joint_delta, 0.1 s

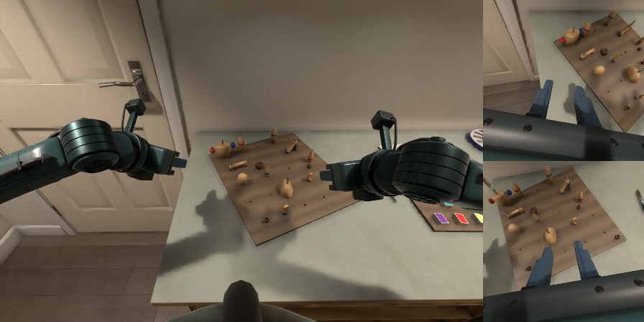R joints 56 63 -58 139 42 -80 61, 443 -201 177, 70 11 -71, 16 -99 0, 33. L joints 62 56 -64 127 47 -69 48, 494 157 171, 65 -26 -71, -37 -93 0, 33. Torso joints 368. Base. Head 0 41. Camera 113 0 504, 75 0 -66, 0 -100 0

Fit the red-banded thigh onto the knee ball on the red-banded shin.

R500500500500500501500500 L511451493443499504475500 B500500500
